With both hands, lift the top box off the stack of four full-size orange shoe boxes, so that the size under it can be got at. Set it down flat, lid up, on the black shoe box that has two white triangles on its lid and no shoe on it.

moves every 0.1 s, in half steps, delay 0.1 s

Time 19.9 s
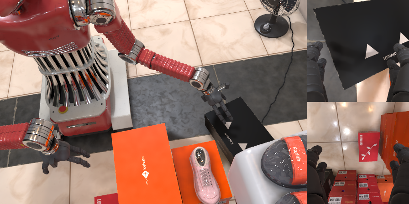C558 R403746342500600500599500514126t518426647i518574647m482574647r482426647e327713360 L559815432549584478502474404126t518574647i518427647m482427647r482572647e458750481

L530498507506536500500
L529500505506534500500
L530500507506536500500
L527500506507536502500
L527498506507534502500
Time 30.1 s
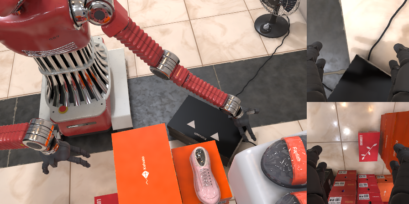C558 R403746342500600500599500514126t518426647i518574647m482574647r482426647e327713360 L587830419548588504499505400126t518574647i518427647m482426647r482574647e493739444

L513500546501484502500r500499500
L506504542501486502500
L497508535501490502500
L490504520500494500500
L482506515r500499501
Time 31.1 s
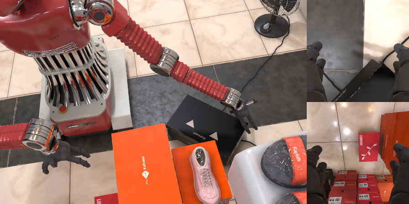C558 R403746342500600500599500514126t518426647i518574647m482574647r482426647e327713360 L585831431546588511516504401126t518574647i518427647m482426647r482583643e488743450

L454514521505504503500r500484507
L454518521r500481508
L458518520r500479508
Lr500477509
Lr500474510
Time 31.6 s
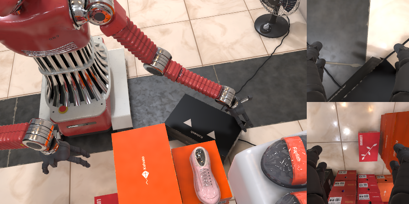C558 R403746342500600500599500514126t518426647i518574647m482574647r482426647e327713360 L580829433546588511520501402126t518574647i518427647m482426647r482585641e482746454

Lr500472511
Lr500469511
Lr500467511
Lr500466511e476512491
Lr500465511e470516472
Lr500464511e468514468
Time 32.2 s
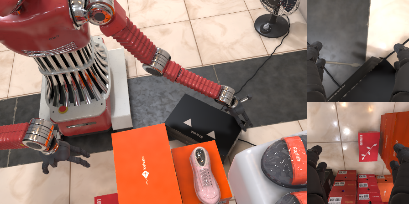C558 R403746342500600500599500514126t518426647i518574647m482574647r482426647e327713360 L580829433546588510520501402126t518574647i518427647m482426647r482582643e480747449

Lr500463510e471512470
Lr500462510e474510466
Lr500461510e476508466
Lr500462510e477504463
Lr500461510e480502465
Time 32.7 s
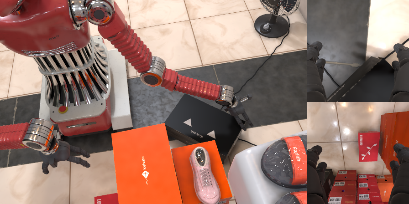C558 R403746342500600500599500514126t518426647i518574647m482574647r482426647e327713360 L580829433546588510521501402126t518574647i518427647m482426647r482578644e478747438

Lr500460510e482500466
Le486498465
Lr500460509e488496464
Lr500459509e491494465
Lr500458509e494492468
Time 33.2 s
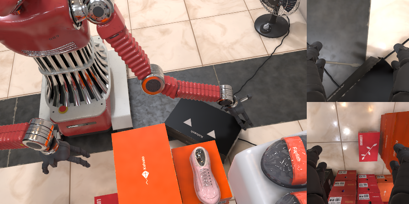C558 R403746342500600500599500514126t518426647i518574647m482574647r482426647e327713360 L580829433546588510521500402126t518574647i518427647m482426647r482577645e478743426

Le496490470
Lr500457509e497490472
L472524511r500456509e499490473
Le502486474
Lr500455509e505486477
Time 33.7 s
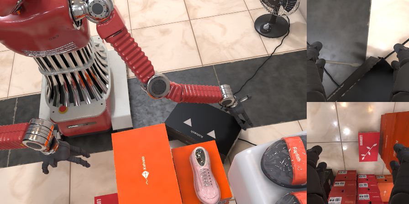C558 R403746342500600500599500514126t518426647i518574647m482574647r482426647e327713360 L580829433546588511522500402126t518574647i518427647m482426647r482577645e483737416

Le506486481
Le508486485
R502502499497500499500 L484520508
R504506501494498496500e486496496 L495514504
R504508501492498494500 L508506499r500456508
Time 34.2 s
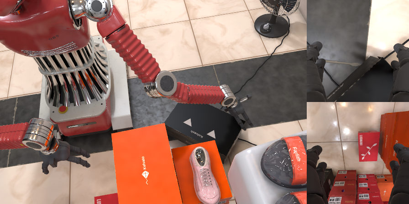C558 R403746342501600499599499514126t518426647i518574647m482574647r482426647e326713360 L580830433545589510521500402126t518574647i518427647m482426647r482574646e488731413

R506506498492498494500e483492493 L520496498
R504508499494498494500 L521472499r500467505
R504508499491496492500e480492496 L512444498r500479503e499476465
R504512501489496491500e477498501 L501424497505506503500r500491501
R504512499488496489500 L495414497502504506500r500501500
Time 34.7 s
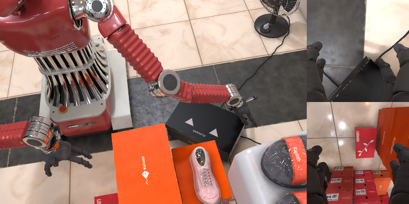C558 R404749342507599491598494517126t518426647i518574647m482574647r482426647e321711359 L585821431544589511516504401126t518574647i518427647m482426647r482543654e490725407

R503514501488496489500 L489396491501504510500r500516498
R502512499488496489500 L482384485498502513500r500528494
R504512501485496488500 L473374475497500516500r500527493
R504512501485496488500 L465376470497498518500r500518494e493420435
R502514499485496488500 L457382459496498520500r500509497
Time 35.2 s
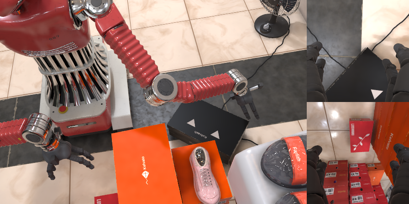C558 R406753341518596480597487522126t518426647i518574647m482574647r482426647e315715361 L580793426535593509514504401126t518574647i518427647m482426647r482568649e487709390

R502514499484496489500 L449386456495498523500
R504514499484496489500 L441394450497498522500
R504514501485494488500 L437402445497498522500
R504514501485494486500 L431408437495498523500
R504512501485496486500 L428416435494498521500
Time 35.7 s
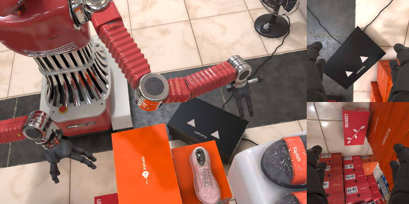C558 R407757340529590468594480528126t518426647i518574647m482574647r482426647e309719365 L564765413517598505515503401126t518574647i518427647m482426647r482574647e479689377

R504512501485496488500 L422426429496500520500e449436462
R504512499484496489500 L416432425497500522500
R506512500485496488500 L416442425496498520500
R506512500485496488500 L413450421496498518500
R506512500486496490500 L407458417496498518500
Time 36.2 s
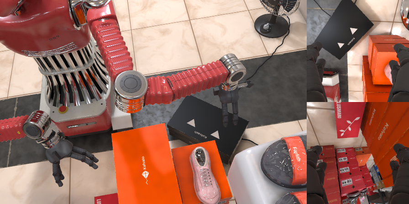C558 R409761340540581458590473535126t518426647i518574647m482574647r482426647e303724369 L542748393499600501516501401126t518574647i518427647m482426647r482574647e463675368

R506508500486496490500 L408468419497500516500e429464483
R507508502488496489500 L405474418497500516500e424468487
R507508502489496491500 L407482417496498514500e425476491
R509508501491496492500 L407492417497498511500e424484494
R509504501492498494500 L414498425499500509500e432490497
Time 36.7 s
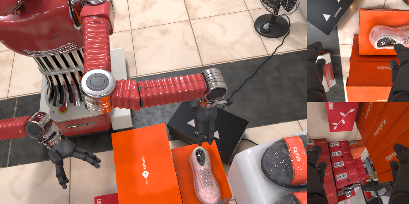C558 R411764339549572451586470542126t518426647i518574647m482574647r482426647e300727373 L517741370486599498517500401126t518574647i518427647m482426647r482574647e442667364

R509502501492498494500 L429500437498500507500
R509504501494498494500 L446500452497500505500
R504504501 L468502473
R503500501497500499500
R501496502
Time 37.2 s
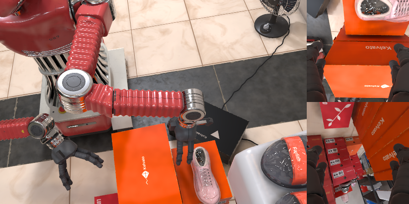C558 R413765339553567448584469544126t518426647i518574647m482574647r482426647e300729375 L502742357482598497517500401126t518574647i518427647m482426647r482574647e433667365

hold
hold
hold
hold
R500496500
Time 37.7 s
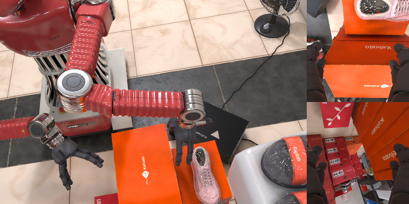C558 R413765339553567448584469544126t518426647i518574647m482574647r482426647e300729375 L502742357482598497517500401126t518574647i518427647m482426647r482574647e433667365

hold
hold
R500496500
hold
Le506488500
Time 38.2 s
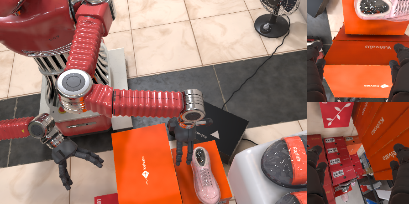C558 R413765339553567448584469544126t518426647i518574647m482574647r482426647e300729375 L502742357482598497517500401126t518574647i518427647m482426647r482574647e433667365

Le511470501
Le513456502
L501496502500500500500e516452503
Le518452504
R505498503 L500504500e518464504
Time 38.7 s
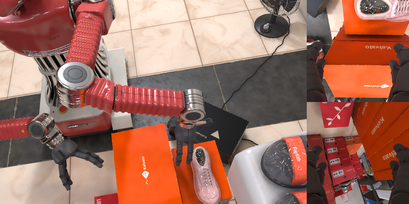C558 R413765339553567448584469544126t518426647i518574647m482574647r482426647e300729375 L502742358482598497517500401126t518574647i518427647m482426647r482574647e436656365

R516500505 L500522500e517494501
R527504506 L500540500
R532506506 L500554500
R534502508 L500558500
R534502508 L496556501
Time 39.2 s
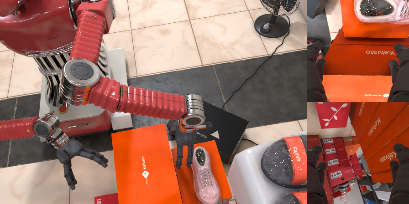C558 R419766340552567447584469544126t518426647i518574647m482574647r482426647e307731375 L502752357482598497517500401126t518574647i518427647m482426647r482574647e439660365

R532500508 L492550501
R525498506 L489534499e504514499
R523498505 L485522499e500496500
R527498506 L478508497e492492501
R529496505 L471498495
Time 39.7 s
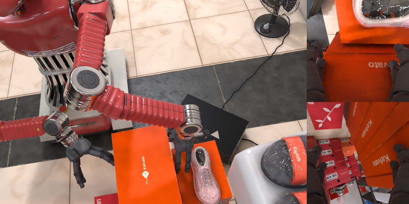C558 R427767342552567447584469544126t518426647i518574647m482574647r482426647e314732375 L500763357482598497517500401126t518574647i518427647m482426647r482574647e439663365

R534496508e530498496 L462498494
R534496508i500508497m500508497 L460498492
R530496509i500516495m500516495 L464500493
Ri500524493m500524493
Ri500529491m500529491
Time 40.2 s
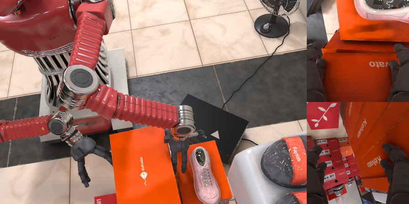C558 R430766342553567447584469545112t518426647i518554652m482554652r482426647e317732375 L497762357485599497519500402126t518574647i518427647m482426647r482575646e436663365

Ri500533489m500533489
R523496507i500536487m500536487 L470498493
R524490509i500539484m500538484 L468492494
R527480510i500540482m500539482 L468484494r500498501
R531468511i500541480m500541480 L470476493
